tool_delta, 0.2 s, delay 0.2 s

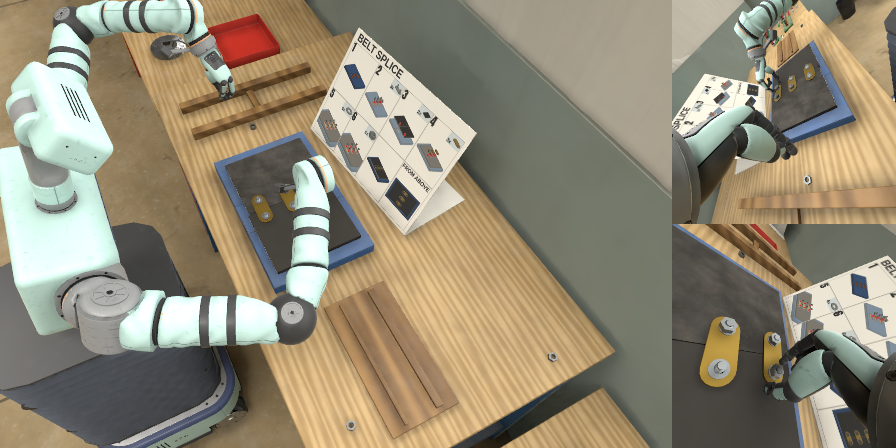R -36 978 740, 1 100 -1, 18 1 98, 19, tips 13 18 104, 12 62 106, 5 36 62. L -276 884 965, -1 100 0, -78 -1 63, 0, tips 11 -47 100, 16 -33 102, 4 -37 103. Base. Camera 1887, 0 83 55, 100 0 0

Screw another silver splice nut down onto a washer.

R501502500499500403501t500500500i500500500m500500499 L500500500t503497498i500502499m500500499 B500500500
